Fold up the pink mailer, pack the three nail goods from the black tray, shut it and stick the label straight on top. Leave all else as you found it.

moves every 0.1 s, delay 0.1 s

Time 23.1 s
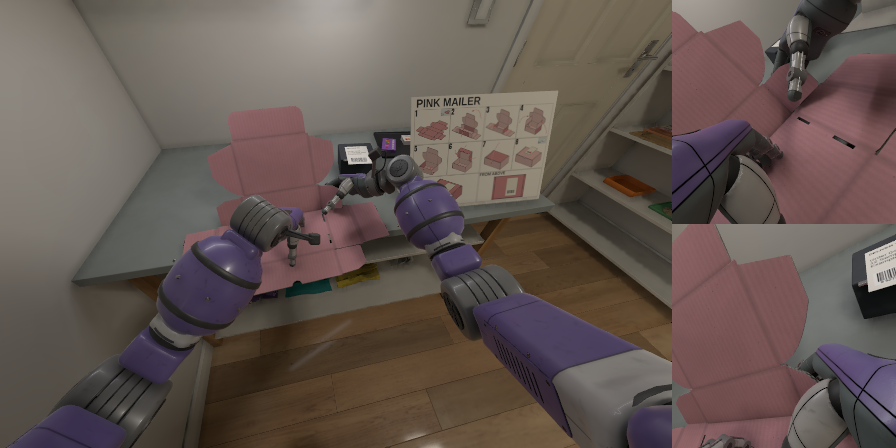C546 R492598365418544464475528593096t515488623i518610622m504607625r487607622e557583289 L476609341499600504493503400096t515512623i521394624m501392624r487393622e432589260 E489546

R497503496506498503500i505493503 L501509500488501499500m504502503
R496504495510502505500i505493503 Lm505502503
R495505495512505507500i504492503
R494506495514507508500i503492503 Lm506502502
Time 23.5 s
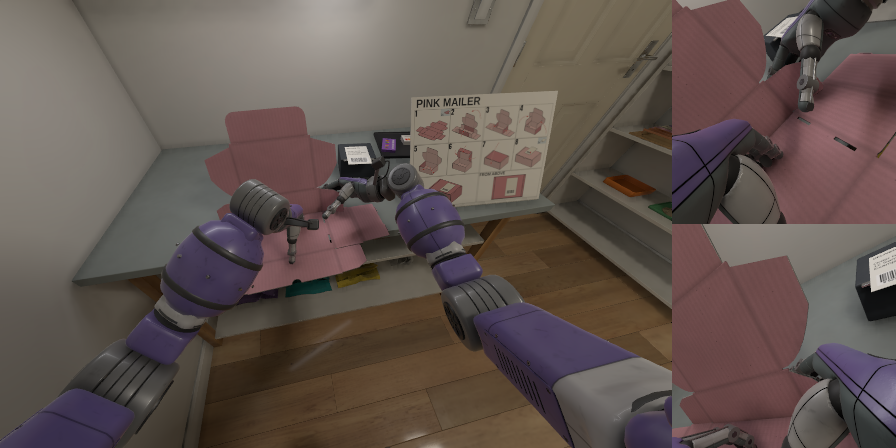C546 R491599365413542475478512597096t515488623i522607624m504607625r487607622e557588283 L476608342499600498494498400096t515512623i521394624m502393625r487393622e433587263 E489546

R494506495515508508500i502493503 L502512497m506502502
R494506495515508507500e499519473
R494507495515509508500e504515475
R493507495515509508500e505512478
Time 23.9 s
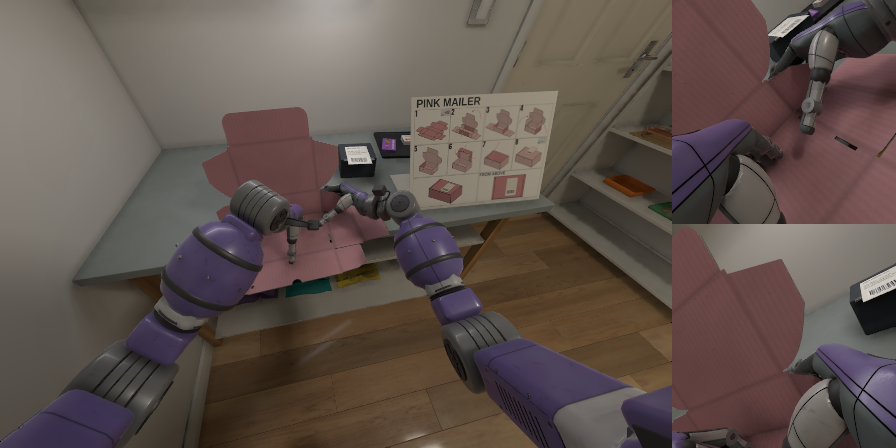C546 R489602364407536496492489599096t515488623i523604625m504607625r487607622e557597272 L476609342499600498494498400096t515512623i521394624m503393625r487393622e433588262 E489546

R493507495515508508500i501497501e499512479 L502512497494502499500
R494507496515508507500i500497501e495511481 Lm506503502
R495506497509505504500e496507488
Ri500497501e498502496 Lm506503503
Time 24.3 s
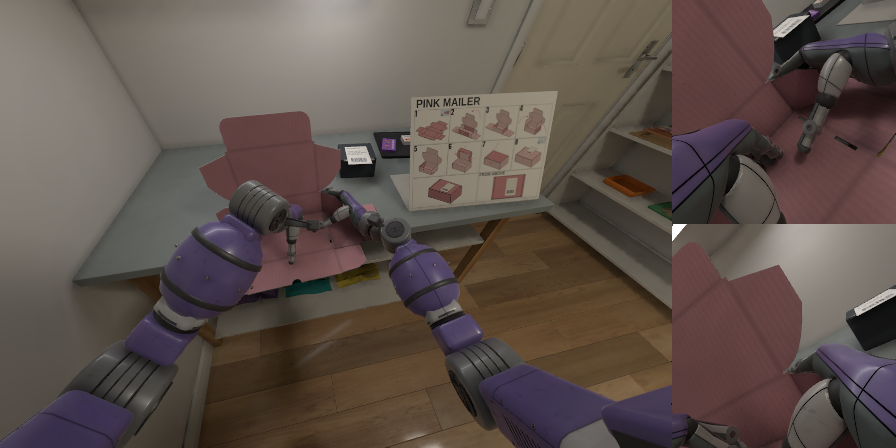C546 R488603363405528511503473596096t515488623i522605625m504607625r487607622e557600265 L476608342499600498494498400096t515512623i521394624m503393625r487393622e432588262 E489546

Ri500497501 L503512498m506504503
R497503500i499497501
R497504500500499500500
R494506502500497500500i499497501
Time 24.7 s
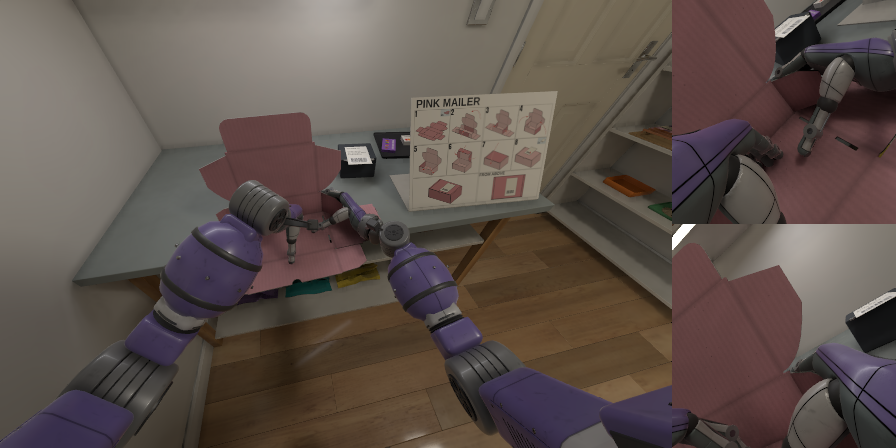C546 R488603363404528510503473596096t515488623i522606624m504607625r487607622e556600265 L476608342499600499494499400096t515512623i521394624m504393626r487393622e432588262 E489546

R493509503500494500500e498495511
R494510502e501495510 Lm506504501
R496511501e501497505
R498512500500499499500
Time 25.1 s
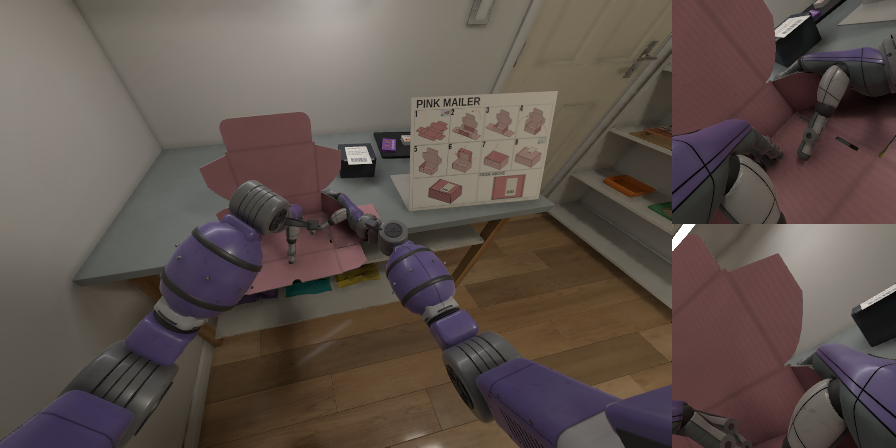C546 R486606364404527506498473596096t516488623i521605624m504607625r487607622e556599268 L476609342499600499494498400096t515512623i521394624m504393625r487393622e432588262 E489546

R499511500
R499511500
Rt498500500
Rt496500500
